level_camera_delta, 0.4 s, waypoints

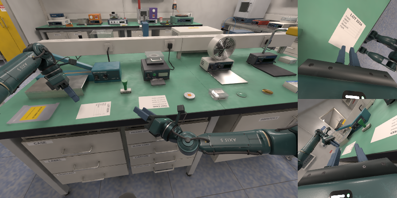R -31 344 381, -73 -5 69, 53 60 60, 44. L -323 342 460, 40 91 -8, 48 -28 -83, 14. Head -8 37. Camera 1269, 0 60 80, 100 0 0

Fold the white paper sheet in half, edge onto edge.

R463513507460539559500 L494522531516536535500
